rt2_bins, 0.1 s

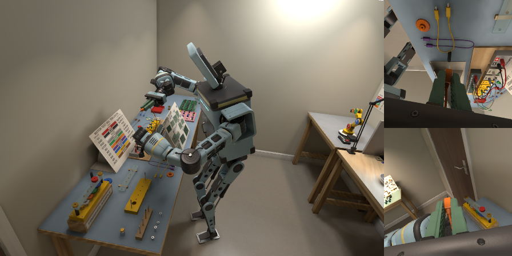R 509 122 521, 69 68 -26, 68 -73 -11, 11. L 466 78 217, -33 -47 -82, 77 -63 5, 11. Base. Camera 570 1153 995, -26 -83 -49, -96 26 8

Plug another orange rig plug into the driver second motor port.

0 128 127 128 128 128 128 255 128 127 129 128 128 128 255 128 128 128
